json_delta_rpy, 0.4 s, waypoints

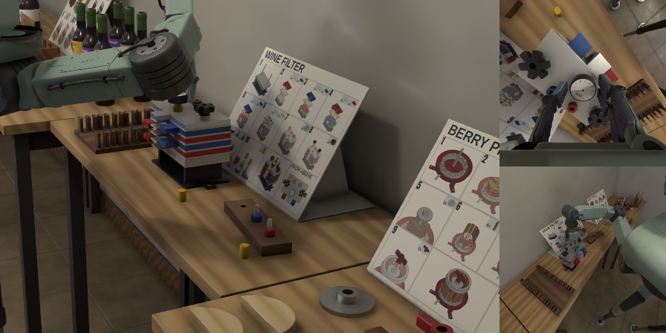R 543 184 192, 0 0 -100, -96 29 0, 52. Base. Camera 664 -1549 655, 2 94 -34, 100 -1 3

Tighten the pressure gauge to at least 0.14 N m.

{"arm": {"position": {"x": -0.8, "y": 0.7, "z": 0.0}, "grip": 0.32}}
